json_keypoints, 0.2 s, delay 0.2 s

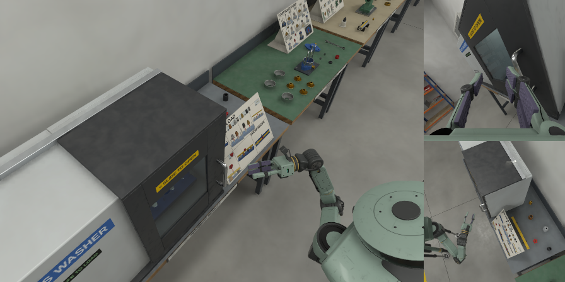R 595 20 326, 47 88 -2, 78 -42 -47, 46. Base. Camera 222 571 1283, 48 -42 -76, -66 -75 0
{"arm": {"points": [538.6, -86.3, 328.3, 569.3, 33.6, 341.3, 620.4, 5.8, 310.3]}, "base": [0.0, 0.0, 0.000]}

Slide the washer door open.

{"arm": {"points": [539.1, -53.8, 325.2, 595.0, 44.3, 272.6, 635.6, -6.6, 262.3]}}
